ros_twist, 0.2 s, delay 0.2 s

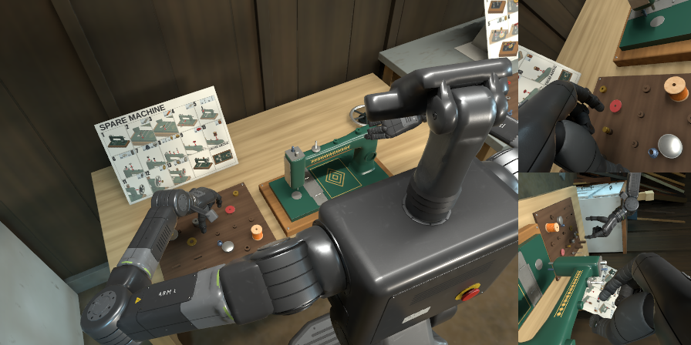R 399 -212 281, 66 32 -68, -27 95 18, 10, tips 15 29 124, 15 64 125, 6 43 75, -10 40 66, -22 39 59. L 434 285 126, 2 -2 -100, -69 72 -2, 55, tips 16 2 125, 15 -93 126, 6 -43 75, -10 -40 66, -21 -39 59. Base. Camera -245 318 1036, 64 -18 -75, -36 -93 -8

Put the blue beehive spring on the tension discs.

right_twist: {linear: {x: 0.000, y: 0.000, z: 0.000}, angular: {x: 0.00, y: 0.00, z: 0.00}}
right_gripper: {position: 0.010}
right_thumb: {thumb_x: 0.000, thumb_y: 0.000, thumb_z: 0.000}
right_index: {index_x: 0.000, index_y: 0.000, index_z: 0.000}
right_middle: {middle_x: 0.000, middle_y: 0.000, middle_z: 0.000}
right_ring: {ring_x: 0.000, ring_y: 0.000, ring_z: 0.000}
right_little: {little_x: 0.000, little_y: 0.000, little_z: 0.000}
left_twist: {linear: {x: -0.031, y: 0.002, z: -0.091}, angular: {x: 0.01, y: 0.04, z: -0.26}}
left_gripper: {position: 0.029}
left_thumb: {thumb_x: 0.000, thumb_y: -0.041, thumb_z: -0.002}
left_index: {index_x: 0.000, index_y: 0.042, index_z: -0.001}
left_middle: {middle_x: 0.000, middle_y: 0.000, middle_z: 0.000}
left_ring: {ring_x: 0.000, ring_y: 0.000, ring_z: 0.000}
left_little: {little_x: 0.000, little_y: 0.000, little_z: 0.000}
cmd_vel: {linear: {x: 0.000, y: 0.000}, angular: {z: 0.00}}
